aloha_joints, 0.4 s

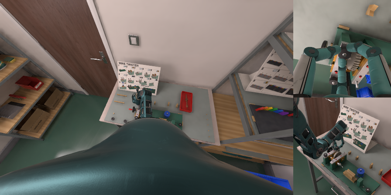R joints -5 12 86 36 -80 116, 475 102 120, 0 0 -100, -36 -93 0, 20, tips 0 -12 149, 17 10 152, -20 12 152. Torso joints 841. Base. Camera 100 9 919, 50 3 -87, 7 -100 0
[-0.089, 0.207, 1.509, 0.630, -1.396, 2.018, 0.13, 0.000, -0.012, 0.149, 0.017, 0.010, 0.152, -0.020, 0.012, 0.152, 0.841, 0.000, 0.000, 0.000]

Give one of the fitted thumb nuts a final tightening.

[-0.080, 0.192, 1.530, 0.623, -1.395, 2.035, 0.14, 0.000, -0.013, 0.149, 0.018, 0.010, 0.152, -0.022, 0.012, 0.152, 0.841, 0.000, 0.000, -0.001]
